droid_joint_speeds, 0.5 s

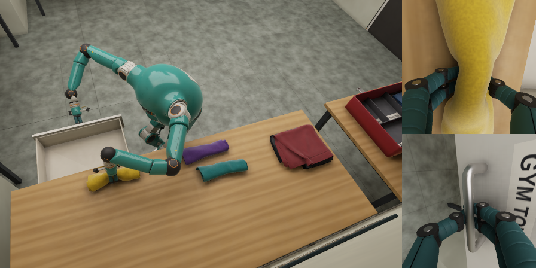R joints 37 98 -31 111 143 -29 -78, 489 -286 677, 35 69 -64, 28 58 77, 0, tips 0 -3 143, 12 0 144, -12 1 144. L joints 106 68 -51 99 89 -100 118, 570 204 826, 10 -5 -99, -45 -89 0, 28, tips 0 27 145, 12 -19 146, -12 -18 146. Torso joints 277. Base. Camera 736 854 2130, -45 -32 -83, -68 73 8

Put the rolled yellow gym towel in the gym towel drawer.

[0.00, 0.00, 0.00, 0.00, 0.00, 0.00, 0.00, 1.00, 0.000, 0.000, 0.000, 0.000, 0.000, 0.000, 0.000, 0.000, 0.000, 0.12, 0.04, -0.01, 0.03, 0.07, -0.02, 0.00, 0.78, 0.000, 0.004, 0.002, 0.000, -0.003, 0.003, 0.000, -0.002, 0.001, 0.000, 0.000, 0.000, 0.000]
